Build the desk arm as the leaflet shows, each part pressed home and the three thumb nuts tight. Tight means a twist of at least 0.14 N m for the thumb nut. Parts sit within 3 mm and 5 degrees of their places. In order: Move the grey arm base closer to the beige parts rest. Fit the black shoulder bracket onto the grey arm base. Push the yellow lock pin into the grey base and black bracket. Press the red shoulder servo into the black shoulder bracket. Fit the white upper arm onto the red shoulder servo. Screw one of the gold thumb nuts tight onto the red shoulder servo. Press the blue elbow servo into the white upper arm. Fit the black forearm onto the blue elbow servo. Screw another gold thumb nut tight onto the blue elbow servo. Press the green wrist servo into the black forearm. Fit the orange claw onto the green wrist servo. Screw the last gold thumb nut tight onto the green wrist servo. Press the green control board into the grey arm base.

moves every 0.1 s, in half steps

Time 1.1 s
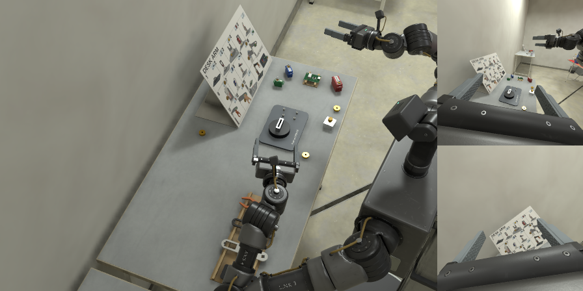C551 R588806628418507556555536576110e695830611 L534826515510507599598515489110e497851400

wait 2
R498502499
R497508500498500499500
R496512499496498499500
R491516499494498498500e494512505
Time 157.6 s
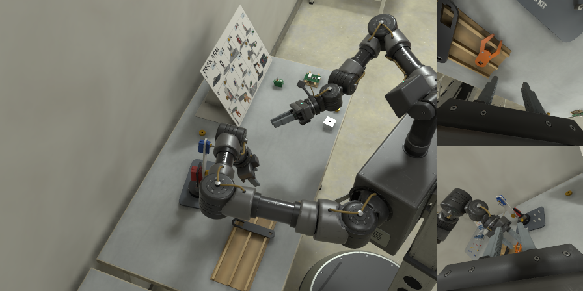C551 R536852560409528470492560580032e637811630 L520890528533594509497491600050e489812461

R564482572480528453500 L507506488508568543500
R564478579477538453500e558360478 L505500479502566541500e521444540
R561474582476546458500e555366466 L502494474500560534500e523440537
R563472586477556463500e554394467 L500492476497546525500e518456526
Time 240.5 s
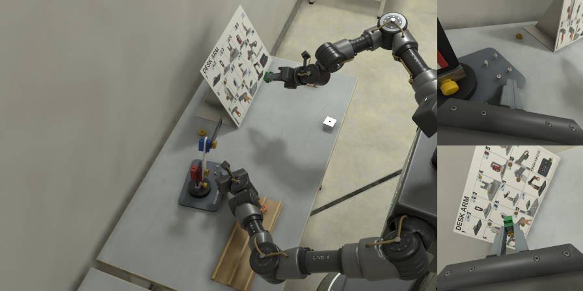C551 R535865625428549549569561539016e637810625 L490907547465555576591500542000e525862433

R448484405579462486500e427490471
R444486400582466483500
R442490396583470481500
R442496393583476479500
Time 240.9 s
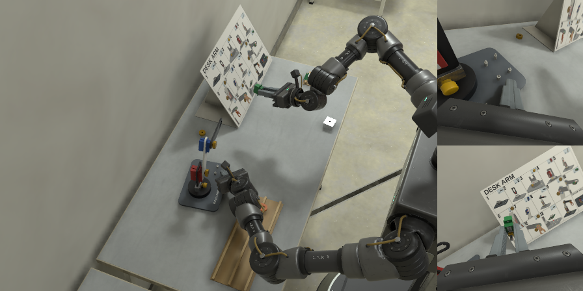C551 R525860602419527552557514581016e617807616 L490907547465555576591500542000e525862433

R439498396582480476500
R438502398584484473500
R440506402584488470500
R443510409583494464500
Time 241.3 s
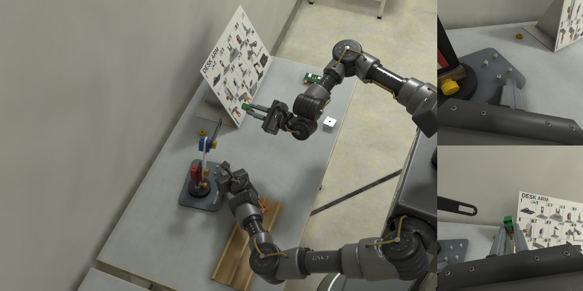C551 R515859582416512553544458579016e597824602 L489907547465555576591500542000e525862433

R444508417582496463500
R450510436574498463500
R457508451566498464500e461510442
R465510470551500468500e473500458
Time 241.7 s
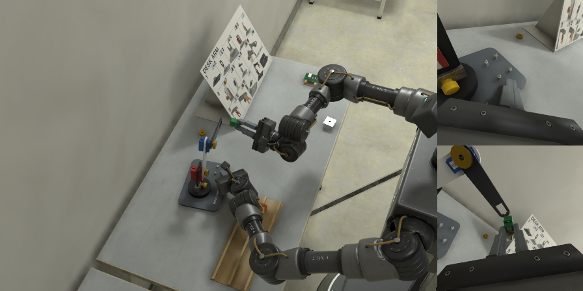C551 R503859564417503556520409535016e585833586 L489907547465555576591500542000e525862433

R472508484538500476500e481494471
R476508495519500484500e491488486
R479506502
R482506507
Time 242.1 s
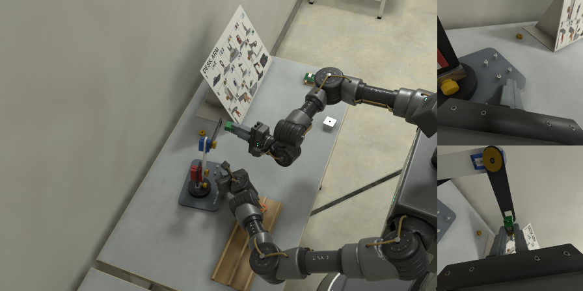C551 R500859561418503557509402518016e582831581 L489907547465555576591500542000e525862433

R485508507
hold
R492506504500500500500
hold
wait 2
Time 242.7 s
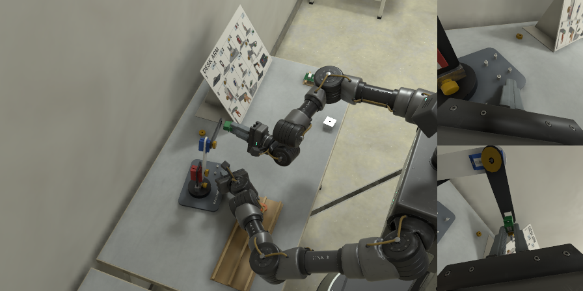C551 R499859561417503556509402518016e581830581 L489907547465555576591500542000e525862433

hold
R491508506
hold
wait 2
R485508507498502496500
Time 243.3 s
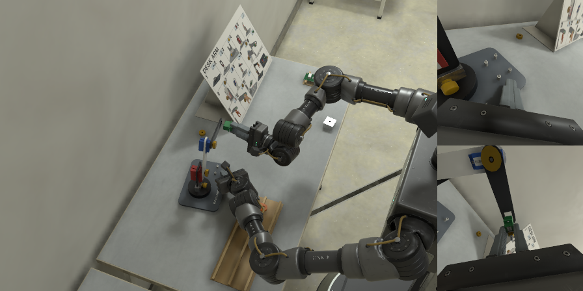C551 R499859562417503556509402518016e581829581 L489907547465555576591500542000e525862433

R479506509
R474504508498502493500
R471504509496502492500
R471506509497502490500
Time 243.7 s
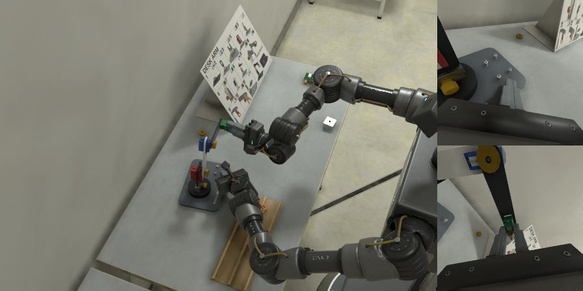C551 R496859563419506558506402519016e580826579 L489907547465555576591500542000e525862433

R473502510497500490500
R476504510
R480506507
R486506505500500497500
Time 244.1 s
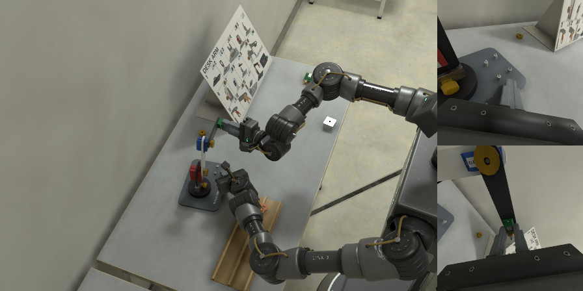C551 R492858564419511558502402521016e578822577 L489907547465555576591500542000e525862433

hold
hold
hold
R485508507
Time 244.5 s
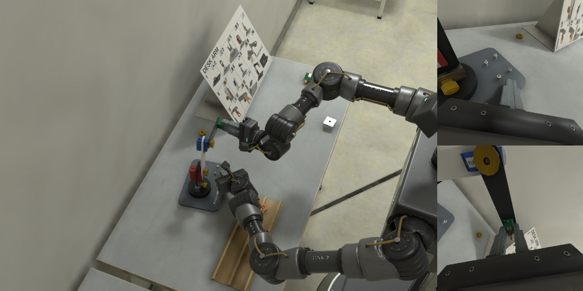C551 R491858564419512558501402521016e578822577 L489907547465555576591500542000e525862433

R479510509
R473510510
R470508510500498497500
R467508511498496496500
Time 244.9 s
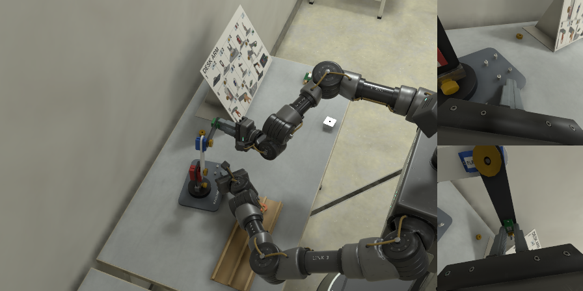C551 R488858565419511557501402521016e577817574 L490907547465555576591500542000e525862433

R469510512498496496500
R466510512498496496500
R465510514498496496500
R468510514
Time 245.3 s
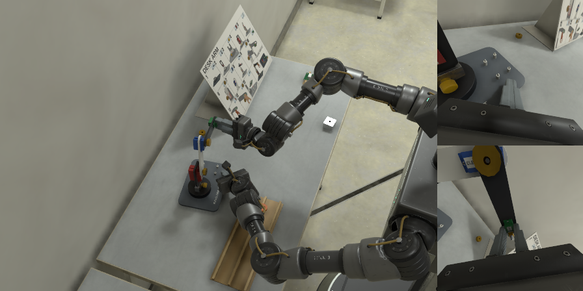C551 R486858566417514555498402521016e577812574 L490907547465556575591500542000e525862433

R468512514498500499500
R469512512498500499500 L493558492
hold
hold
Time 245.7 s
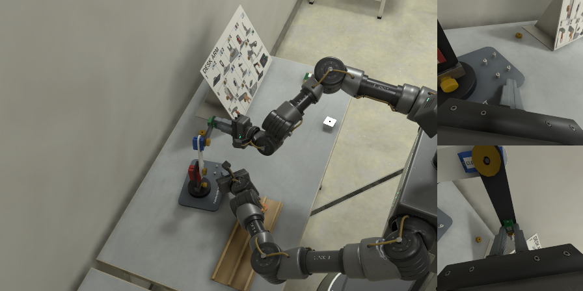C551 R485858566417514554497402521016e577811573 L490907547465556575591500542000e525862433

hold
R480512510 L494558495
R487512508499504502500
R496512505499506504500
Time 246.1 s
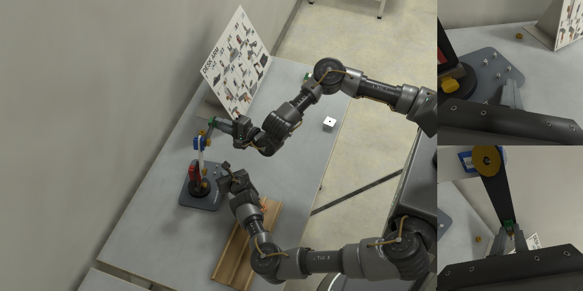C551 R486858566418513555499402521016e577813574 L490907547465556575591500542000e525862433

R507512500501506506500
R511514498501504508500
R514514498503504510500
R513512499502502507500 L502558494
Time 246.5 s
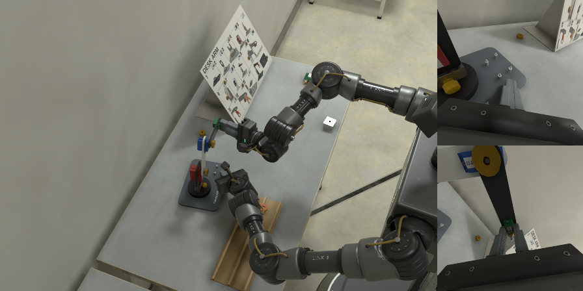C551 R490859564419506558506402519016e577819575 L489907546465555576591500542000e525862432

R506510502 L501558496
hold
hold
hold
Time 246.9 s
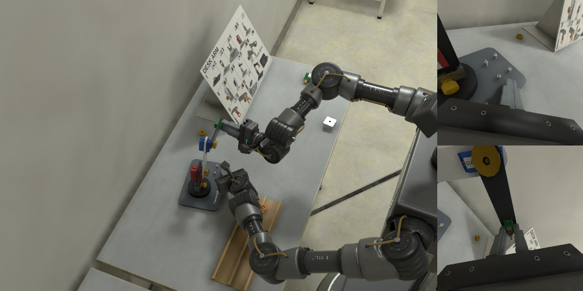C551 R491859564418505557508402519016e578820576 L489907547465555576591500542000e525862433

R494506505500500500500 B500500500
hold
R495506504
hold
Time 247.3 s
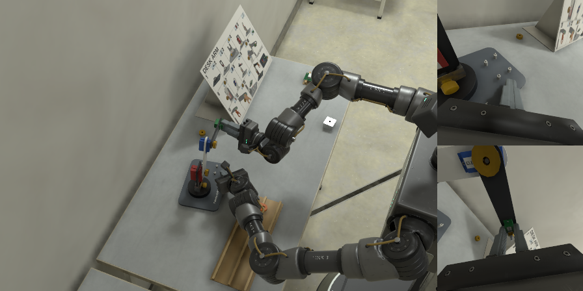C551 R491859564418505557508402519016e578820576 L489907547465555576591500542000e525862433

R495506504498500499513
hold
hold
hold
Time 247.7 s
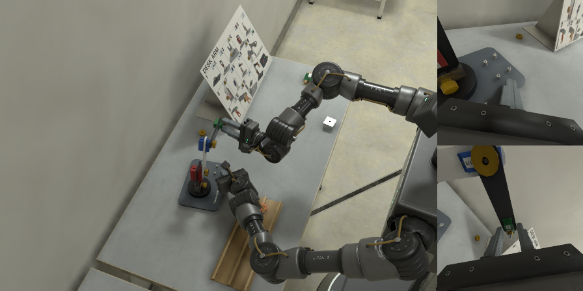C551 R491858564418505557508402519029e578820576 L490907547465555576591500542000e525862433

R494510501 L496548495491500496500
R504510495 L493522500497500498500
R514508491500502497500 L490496503498502499500
R523504485 L493478502
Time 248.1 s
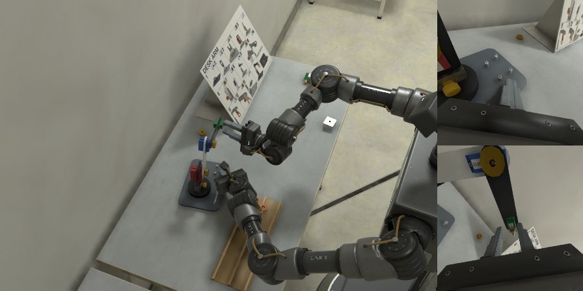C551 R493860562419506558506402520029e579825577 L488906547466555576591500541000e525862432

R529500481493498502500 L500458497503496492500
R525498476475488507500 L507450478515486479500
R518502471454478509519 L508444459526478462500
R518510459437470508500 L508434441535470446500
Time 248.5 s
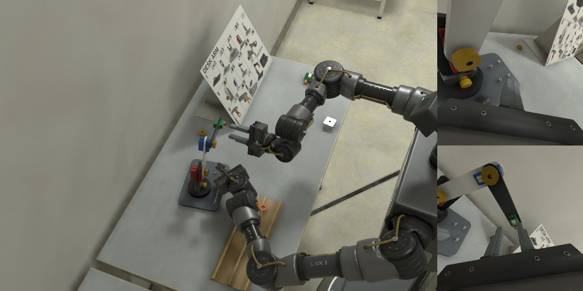C551 R498860556412515545508411544030e582826583 L489894541467551579582475551000e523861426

R524518450429466505500 L508422431536464437500
R531522451434470502500 L510420428530464435500
R535524452439472495500 L510420425523464438500
R541534448438472490500e530452530 L508426424517462443500
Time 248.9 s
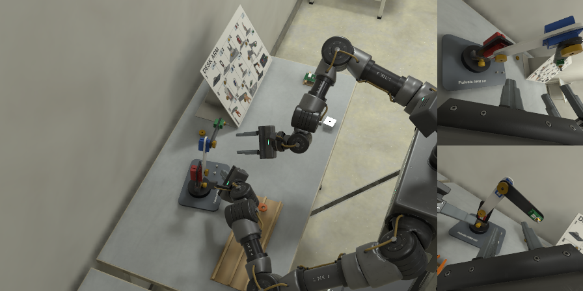C551 R505865545405529514494442581048e586801587 L491877525468550580544432559000e523861411

R546540440437474481500e543524563 L507430423511462448500
R554548433438478472500 L508436424506462455500
R557554428441484462500 L509436423502460460500
R554558426452494450500 L509438417500458466500e477420471
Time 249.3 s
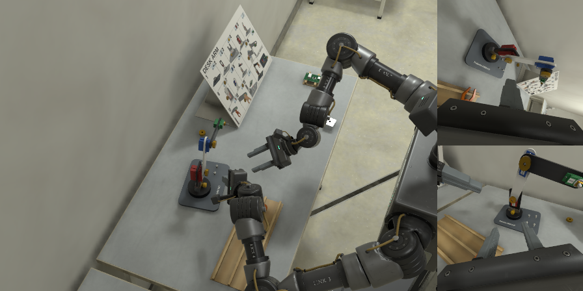C551 R516876531415550485475487596048e593807597 L493863508462558573501422563000e520851402

R547558433464504441500 L508440414498458472500e475392467
R540554442473514438500 L509442413498456476500e478372462
R531548454483522438500 L510440411497454480500e487360463
R522540464492526442500e473478453 L514440413498456486500e499358467
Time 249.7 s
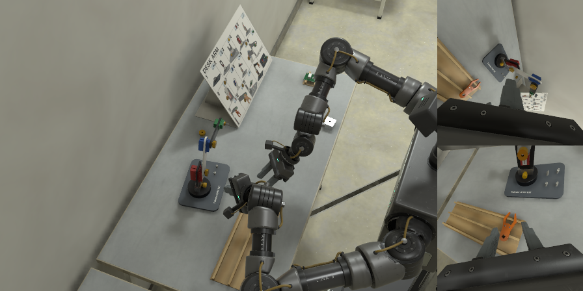C551 R523886520438576480484512598048e585801585 L494852491452564560472424559000e516825394

R515534469496530445500e458478412 L515440412498456489500e512350467
R510530470501532444500 L514442409499456494500e529340467
R502522470505534446500 L515438402500456497500e548332468
R498518472507534450500 L516440403500458500500e560346469
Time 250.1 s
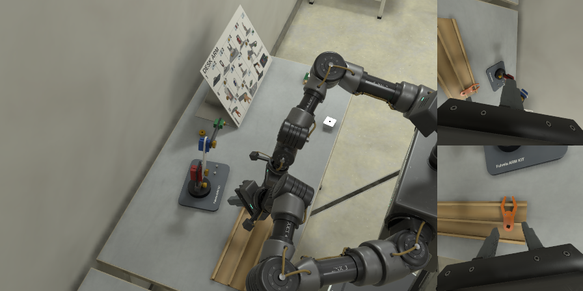C551 R525893512474596492518513597048e576799566 L498837469436566540450425543000e521792387

R494514478509532454500 L515444412500462503500e565370476
R492508484508528461500 L513454428500468503500e559400484
R491504486507522470500 L510466445500476503500e547428490
R493508492505512484500 L507482470499486502500e526456494
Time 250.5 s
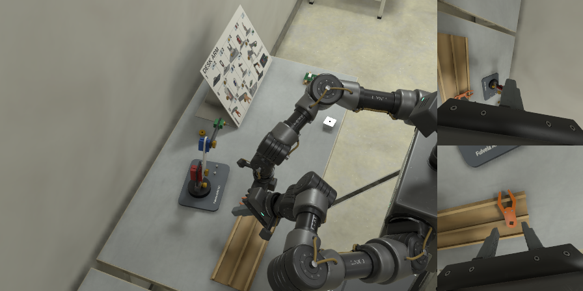C551 R523894509498600499537502593048e570802546 L500828456428563528444423531000e534770382

R498512499 L503494490
R500512503
L500500503500500500500
R500502500
